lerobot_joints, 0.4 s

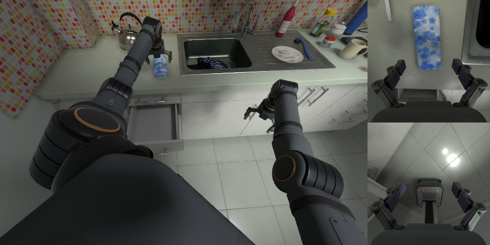R joints 60 -23 25 -12 -87 21, 622 23 837, 0 0 -100, 0 -100 0, 106. L joints 36 48 65 29 -88 27, 564 627 943, 26 28 -92, 74 -68 0, 106. Torso joints 701. Camera 109 49 1422, 41 36 -84, 66 -76 0
{"right_j1.pos": 59.8, "right_j2.pos": -23.3, "right_j3.pos": 25.4, "right_j4.pos": -11.6, "right_j5.pos": -87.3, "right_j6.pos": 21.0, "right_grip.pos": 100, "left_j1.pos": 36.1, "left_j2.pos": 48.2, "left_j3.pos": 65.0, "left_j4.pos": 28.7, "left_j5.pos": -87.7, "left_j6.pos": 26.6, "left_grip.pos": 100, "t1.pos": 701.0}

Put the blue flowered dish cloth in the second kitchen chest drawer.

{"right_j1.pos": 59.9, "right_j2.pos": -23.3, "right_j3.pos": 25.3, "right_j4.pos": -11.5, "right_j5.pos": -87.3, "right_j6.pos": 21.0, "right_grip.pos": 100, "left_j1.pos": 39.4, "left_j2.pos": 46.8, "left_j3.pos": 61.6, "left_j4.pos": 24.7, "left_j5.pos": -85.2, "left_j6.pos": 27.2, "left_grip.pos": 100, "t1.pos": 701.0}
